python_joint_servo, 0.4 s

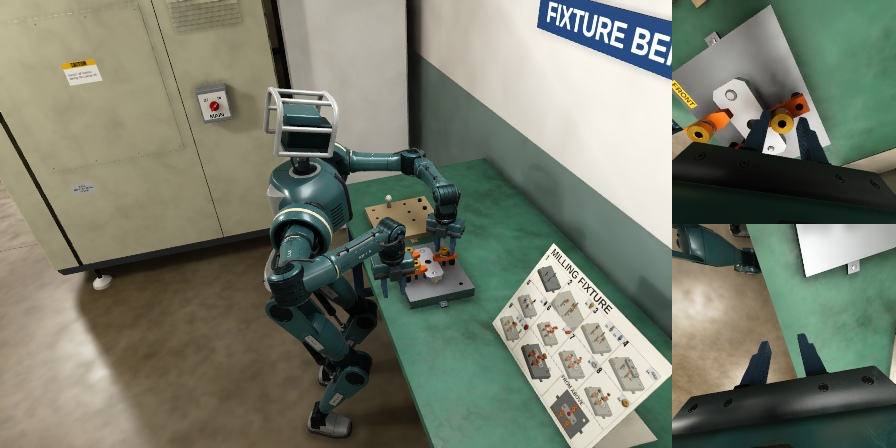R joints -24 107 36 130 109 -88 122, 321 -310 161, 0 0 -100, 96 28 0, 38. L joints 88 4 -82 78 86 -97 143, 468 -46 104, 1 0 -100, 94 -35 1, 37. Torso joints 369. Base. Camera 415 -1277 1085, -19 80 -57, 98 16 -11
right.servo_j([-0.417, 1.872, 0.630, 2.265, 1.904, -1.537, 2.130])
right.gripper.move(0.038)
left.servo_j([1.532, 0.074, -1.428, 1.358, 1.493, -1.700, 2.488])
left.gripper.move(0.037)
torso.move(0.369)
base.move(0.000, 0.000, 0.000)

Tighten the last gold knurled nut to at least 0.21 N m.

right.servo_j([-0.418, 1.872, 0.630, 2.264, 1.904, -1.537, 2.129])
left.servo_j([1.529, 0.080, -1.424, 1.363, 1.492, -1.695, 2.507])
left.gripper.move(0.000)
